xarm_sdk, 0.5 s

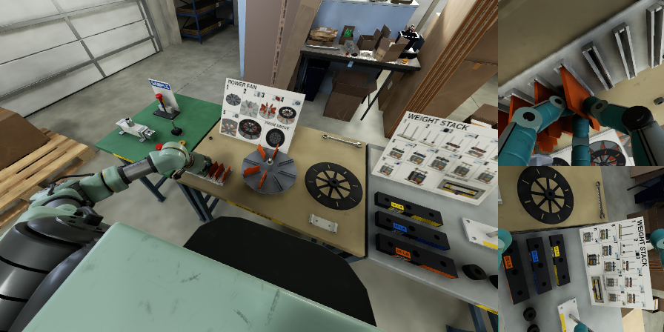R 402 -449 445, 62 26 -74, 67 -66 33, 142, tips 0 -82 147, 71 41 147, -71 41 147. L 476 372 55, 52 -5 -86, 8 100 -1, 6, tips 0 11 148, 9 -6 148, -10 -6 148. Base. Head 19 52. Camera 94 24 677, 57 20 -79, 33 -94 0
right.set_servo_cartesian([402.1, -448.9, 444.8, 155.9, -35.6, 59.9])
right.set_gripper_position(850)
right.move_thumb(0.0, -81.8, 146.7)
right.move_index(70.8, 40.8, 146.7)
right.move_middle(-70.8, 40.8, 146.7)
left.set_servo_cartesian([476.2, 371.8, 54.9, -179.6, 31.2, 175.6])
left.set_gripper_position(39)
left.move_thumb(0.0, 11.2, 147.5)
left.move_index(9.2, -6.0, 147.6)
left.move_middle(-9.8, -6.1, 147.7)
base.move(0.0, 0.0, 0.0)
head.move(19.1, 52.4)

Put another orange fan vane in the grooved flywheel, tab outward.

right.set_servo_cartesian([402.7, -448.8, 444.5, 155.9, -35.6, 59.9])
right.move_index(70.7, 40.7, 146.8)
right.move_middle(-70.7, 40.7, 146.8)
left.set_servo_cartesian([476.7, 370.8, 73.5, -180.0, 31.5, 174.7])
left.set_gripper_position(99)
left.move_thumb(0.0, -13.2, 132.2)
left.move_index(-18.1, 11.2, 125.9)
left.move_middle(17.3, 10.7, 126.5)
